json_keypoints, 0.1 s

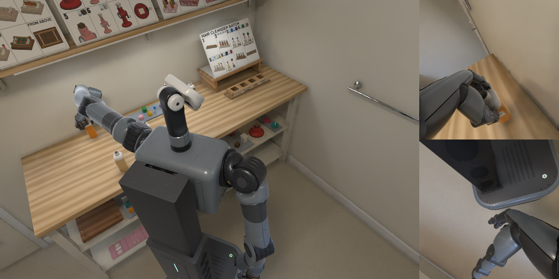R -118 -298 467, -80 -39 -46, 23 52 -82, 96, tips 17 -13 122, 29 106 123, 6 107 125, -18 107 121. L 306 838 967, 9 15 -99, 86 -51 0, 40, tips 17 -17 123, 26 -74 124, 6 -74 124, -13 -40 64. Base. Camera -410 -341 1896, 63 33 -70, 39 -92 -8
{"right": {"points": [-22.5, -252.0, 522.7, -131.1, -328.8, 514.7, -105.0, -268.1, 419.3], "thumb": [16.9, -12.7, 122.0], "index": [29.1, 106.0, 123.5], "middle": [5.6, 106.9, 124.6], "ring": [-18.0, 106.8, 121.1]}, "left": {"points": [295.3, 819.9, 1085.0, 331.6, 822.5, 966.7, 279.6, 853.1, 966.8], "thumb": [16.8, -17.4, 123.4], "index": [26.0, -74.1, 124.4], "middle": [5.6, -74.2, 124.4], "ring": [-13.2, -40.4, 64.1]}, "base": [0.0, 0.0, 0.000]}

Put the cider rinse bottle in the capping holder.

{"right": {"points": [-22.8, -252.4, 522.5, -131.5, -329.2, 514.4, -105.3, -268.4, 419.1], "thumb": [16.8, -12.6, 122.0]}, "left": {"points": [296.5, 810.4, 1124.2, 326.8, 815.6, 1006.0, 288.4, 840.2, 1006.0], "thumb": [18.9, -43.2, 117.4], "index": [25.0, -60.4, 121.6], "middle": [5.6, -60.9, 120.4], "ring": [-13.2, -40.4, 61.8]}}
